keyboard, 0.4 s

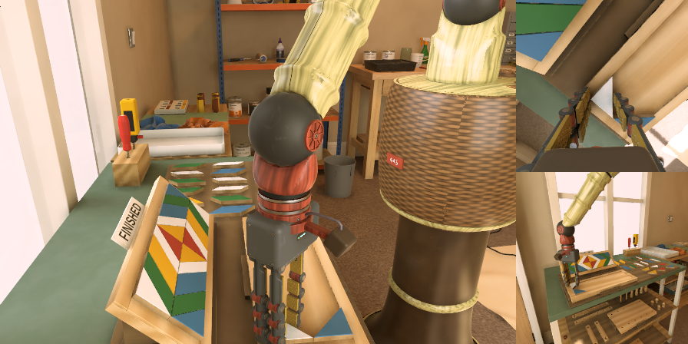R 29 392 422, 0 100 0, 63 0 78, 40. Base. Camera 445, 0 37 93, 100 1 0

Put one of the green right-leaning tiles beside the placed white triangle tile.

> a6 r20 w41 q3 x4
